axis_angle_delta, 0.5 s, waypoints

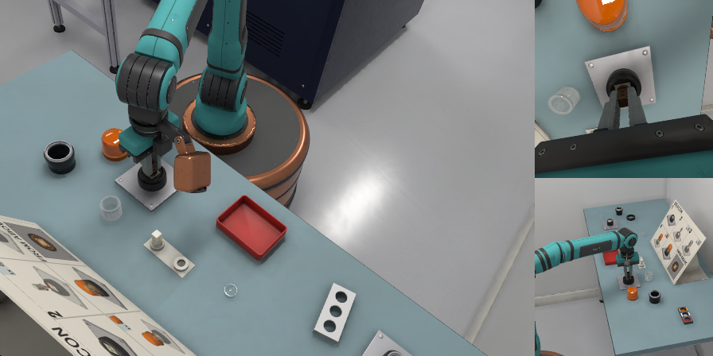R 554 354 58, 0 0 -100, -98 -18 0, 13. Camera 876 900 854, -49 -38 -78, -74 65 15

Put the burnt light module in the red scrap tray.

position: -0.1 -0.1 1.2; gripper: 0.9
